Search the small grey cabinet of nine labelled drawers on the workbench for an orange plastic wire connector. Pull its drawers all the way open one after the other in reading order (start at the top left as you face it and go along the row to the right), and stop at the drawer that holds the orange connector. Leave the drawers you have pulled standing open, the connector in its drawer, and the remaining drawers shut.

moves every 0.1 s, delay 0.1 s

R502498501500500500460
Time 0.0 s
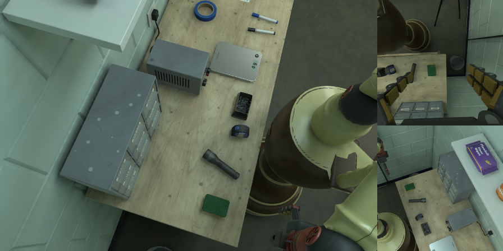C570 R556683240501600500471500404132e619577317

R497501503502498501460
R490504507505496503460
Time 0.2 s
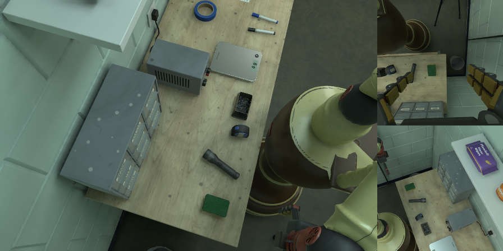C570 R556683241500600501472501404132e618577317

R481508512509493505500
R474511516511491507500
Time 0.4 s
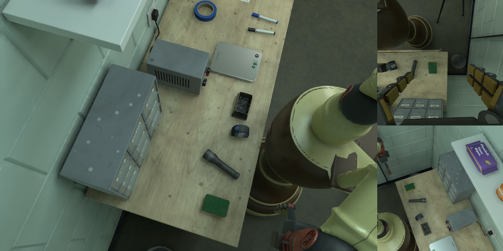C570 R552685243497600507477506403130e616578314

R472513518513490508460
R472512518514489508460
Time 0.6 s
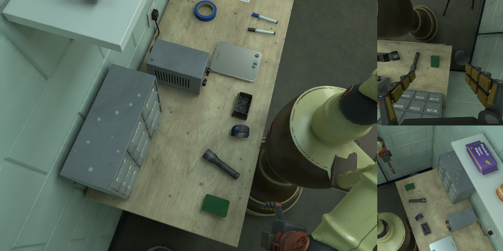C570 R545688247491598516483514402115e613579311

R472511518514489508460
R471511517514489509460
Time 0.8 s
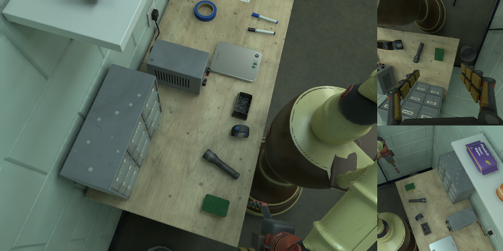C570 R539691250485596525490524403097e611581307

R472511518514489509460
R472511518514488508460
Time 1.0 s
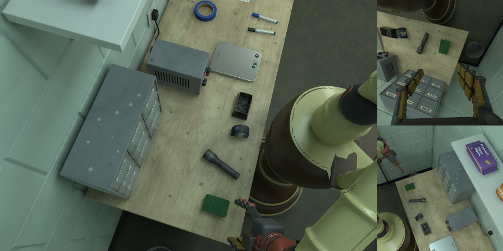C570 R532694254477591533496533406078e608583304

R472510517514488508460
R472510516514489509460
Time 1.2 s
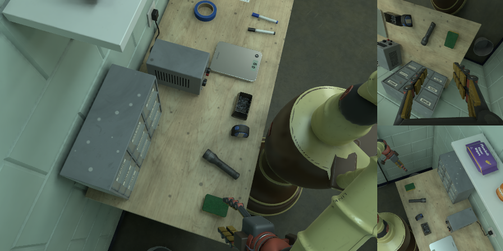C570 R526697257470586540503543410060e606585301

R473510515514489509466
R474509515514488509500
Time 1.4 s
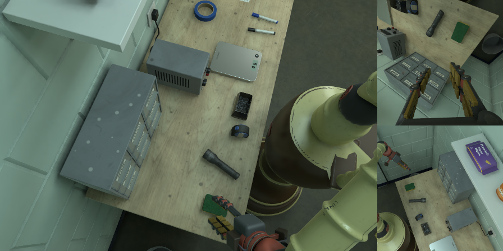C570 R519699260461580546507552415042e603587298

R474509515514488508500
R474509515514488508500
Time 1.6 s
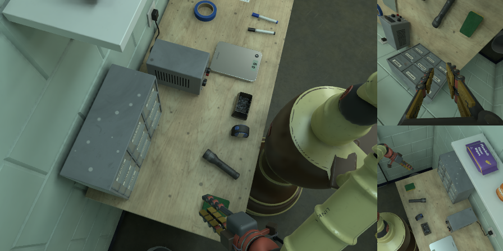C570 R513701263453573550511561422026e601590296

R473508514514488509500
R474508514514489509500
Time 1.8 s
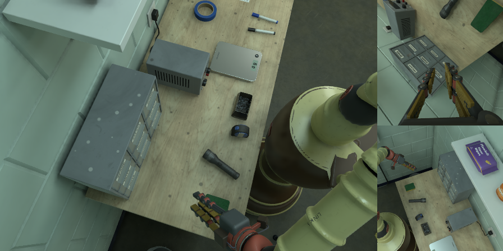C570 R507704266445564553513570430026e599593293

R475508514514489508500
R475507514514488508500
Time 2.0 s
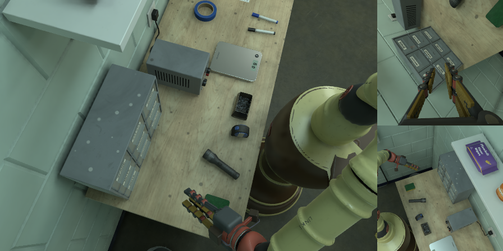C570 R501706269437555555514577438026e596596291

R475507514513488508500
R475506513513488508500
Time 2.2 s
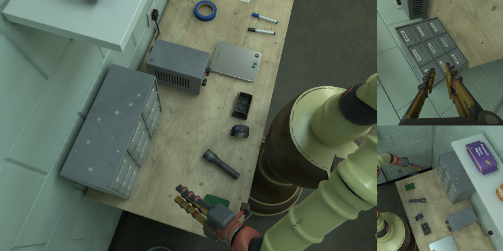C570 R496708272430546554515584448026e593599290

R475506513514488508500
R476506512514488508500
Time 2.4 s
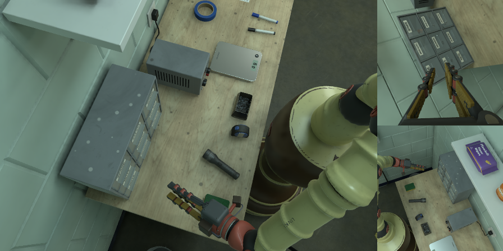C570 R490709274423537552515590458026e589603289

R476506512514488508500
R476505512514489508500
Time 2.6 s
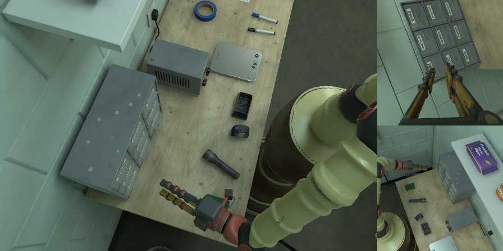C570 R484711277417527549513594469026e586607288

R476505512514489509500
R477505512514488508500
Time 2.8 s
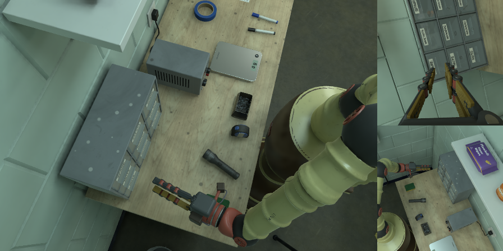C570 R479713279412518544509597480026e581611288

R479504511512489507500
R483502509511490507500
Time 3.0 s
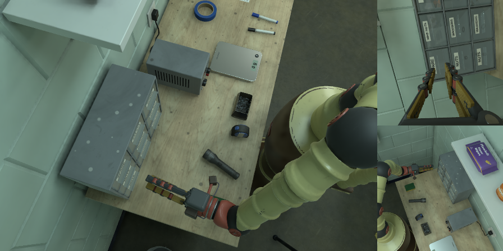C570 R474714281408509538506599489026e577615289

R487502506509492506500
R491501505506494504500
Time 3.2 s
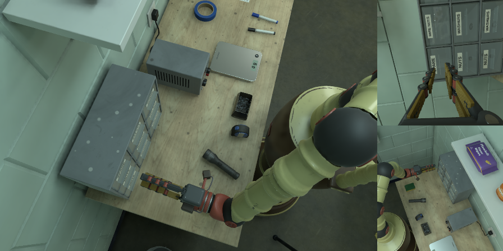C570 R470715283406503533502600497026e573619290

R496500503504497502500
R500499502
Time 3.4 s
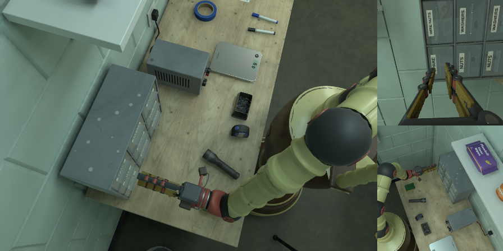C570 R469715283405500531500600500026e572620290

hold
hold
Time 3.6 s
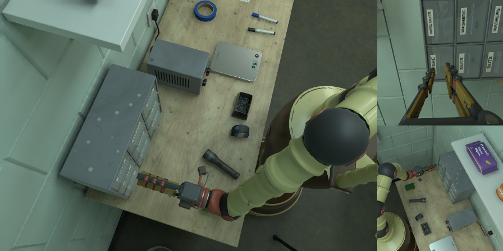C570 R469715283405500531500600500026e572620290

hold
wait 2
R502497502
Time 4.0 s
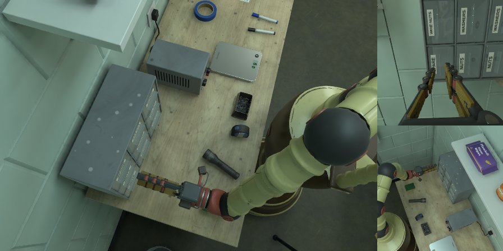C570 R469715283405500531500600500026e572620290

hold
R503497501
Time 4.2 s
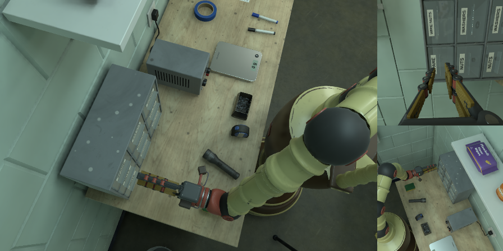C570 R469715284405500531500600500026e572620291

hold
hold
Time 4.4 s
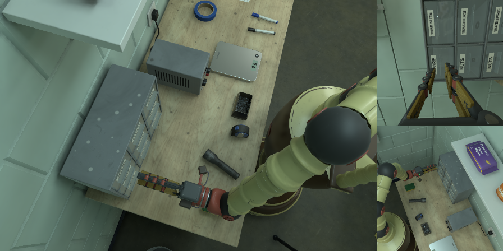C570 R469715284405500531500600500026e572620291

R494498503
R486498506
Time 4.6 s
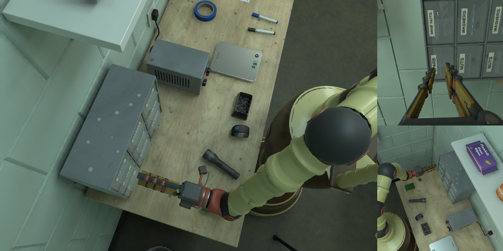C570 R468715284405500531500600500026e571620291

R481499508
R480499508
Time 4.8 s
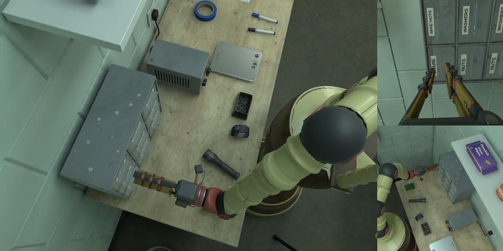C570 R464715285405500531500600500026e569621292

R483498507
R488497505500500501491
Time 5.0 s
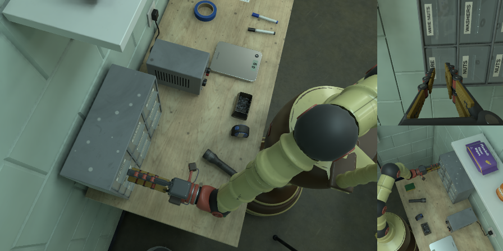C570 R459715287405500531500600500026e567622293

R494497503
R498497502
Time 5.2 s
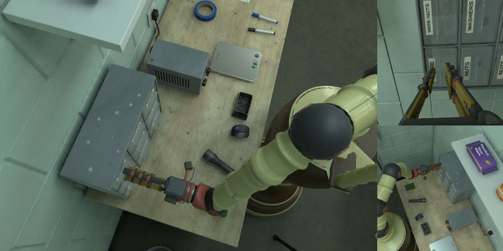C570 R457715288405499531500600501026e566623294

hold
R501498501
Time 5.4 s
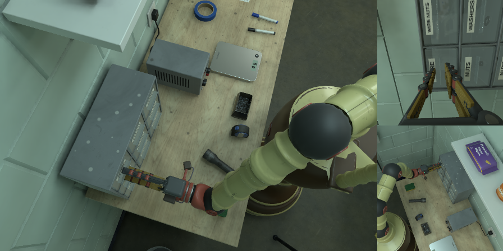C570 R457715288405499531500600500020e566623294

R501498501500499500480
hold
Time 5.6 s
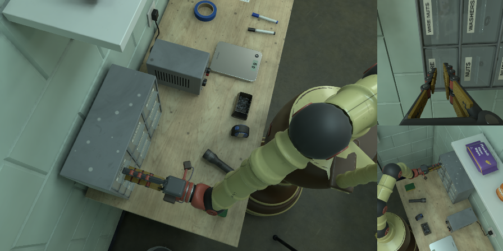C570 R457715288405499530500600501014e566623294

hold
hold
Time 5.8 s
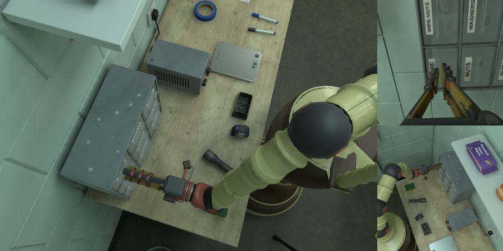C570 R457715288405500530500600501003e566623294

hold
hold
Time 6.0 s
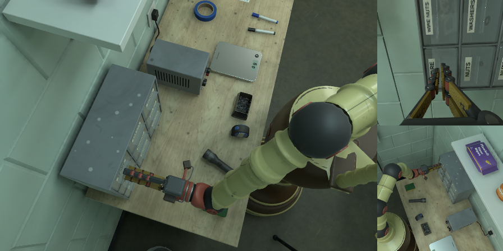C570 R457715288405500530500600501003e566623294

hold
hold
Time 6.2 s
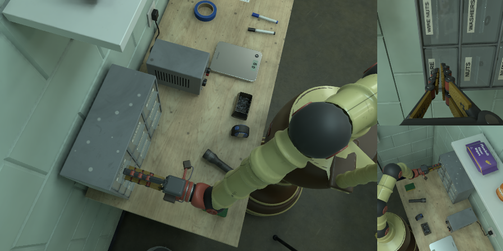C570 R457715288405500530500600501003e566623294

hold
hold
R502497500
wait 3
R508497499
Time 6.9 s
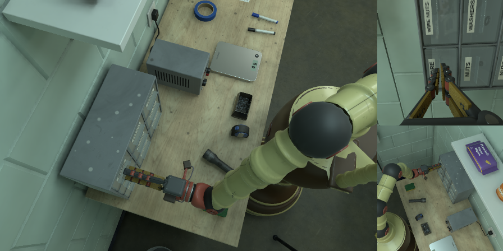C570 R457715288405500530500600501003e566622294

R515497496
R526497493
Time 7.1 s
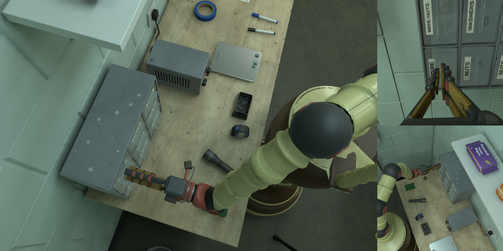C570 R460715287405500530500600500003e567622294

R535497490
R541497488
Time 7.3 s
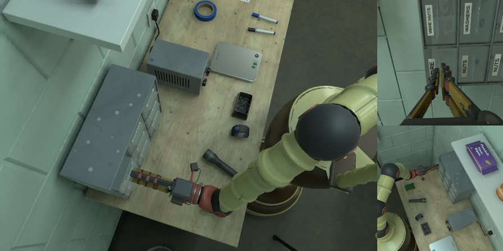C570 R467715285405500530500600500003e571620292

R543498488
R539498489
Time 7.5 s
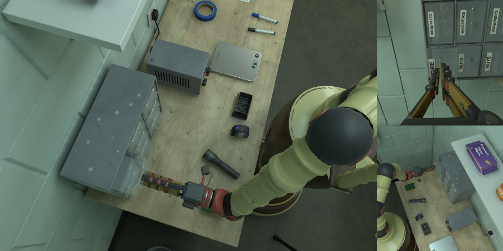C570 R476715282405500530500600500003e576619289

R532498491
R523498493500500500500
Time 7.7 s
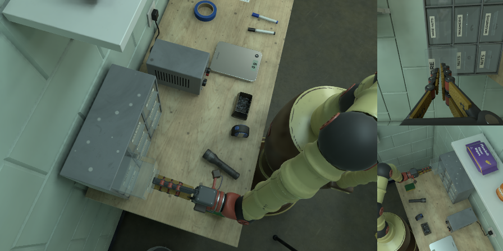C570 R483715280405500530500600500003e579618287

R515498496
R509498498
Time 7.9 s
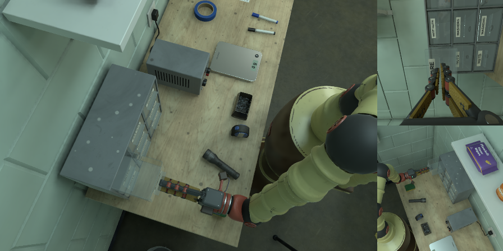C570 R486715279405500530500600500003e581618286

R506498499
hold
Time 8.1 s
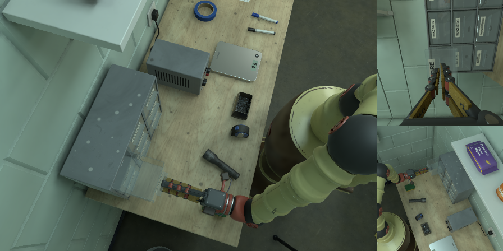C570 R487715278405500530500600500003e581617286

hold
R502498501
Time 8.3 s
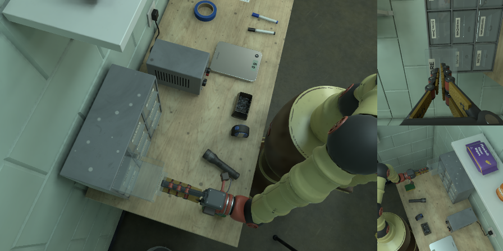C570 R487715278405500530500600500003e581617286

hold
hold
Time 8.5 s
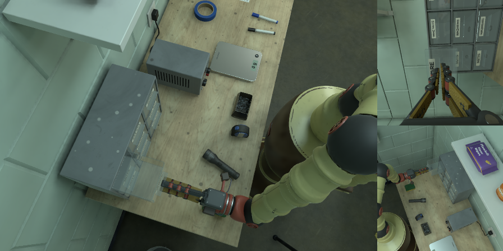C570 R487715278405500530500600500003e581618286

R503498500
R501498501
hold
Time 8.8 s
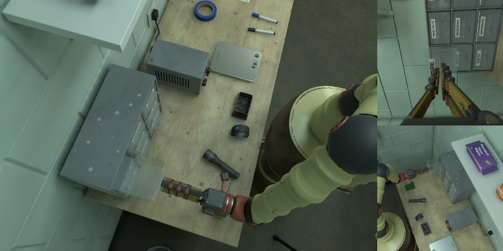C570 R486715279405500530500600500003e581618286

hold
hold
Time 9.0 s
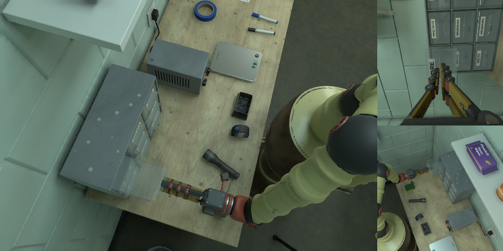C570 R487715278405500530500600500003e581618286

R501498501500500500514
R501498501500500500511
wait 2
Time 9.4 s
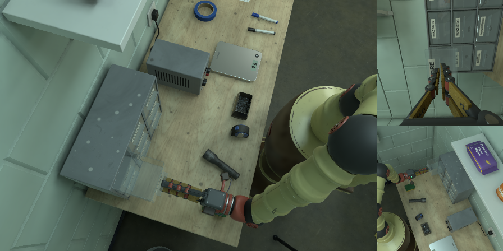C570 R486715279405500530500600500003e581617286

hold
hold
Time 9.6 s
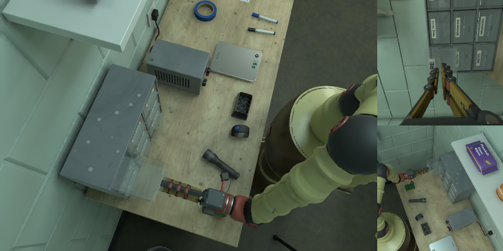C570 R486715279405500530500600500014e581618286

R504498502500500500509
R511498505
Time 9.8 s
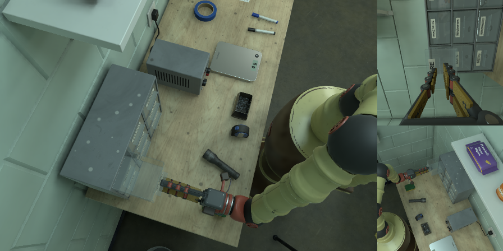C570 R486715279405500530500600500017e581617286

R517498511
R520498525
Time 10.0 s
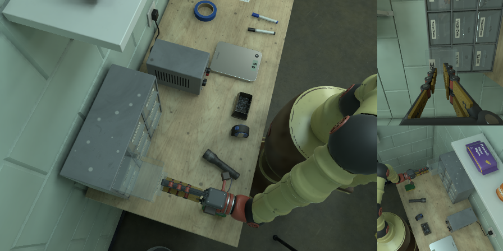C570 R489715280405500530500600501017e583616287

R518498539
R512499549
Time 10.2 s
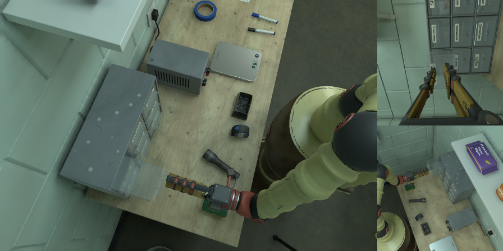C570 R493715286405500530500600500026e584615290

R504499551
R491498547500501501500
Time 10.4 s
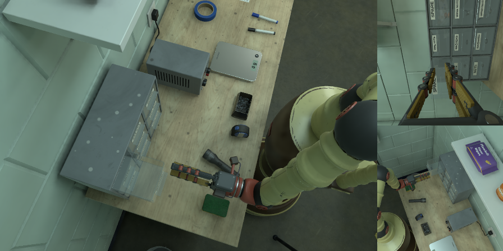C570 R495715297405500530501600500026e582614296

R477498539
R465498530
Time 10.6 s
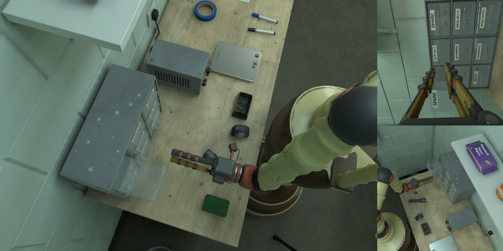C570 R492715307405500530500600500026e578614302

R459498523
R460497517
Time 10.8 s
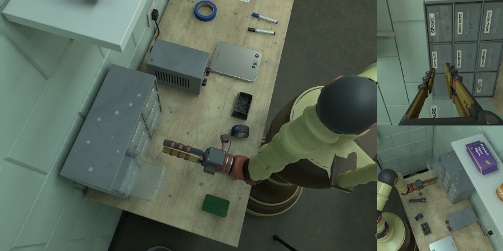C570 R483715312405500531500600500026e574615307

R464497512
R474498508
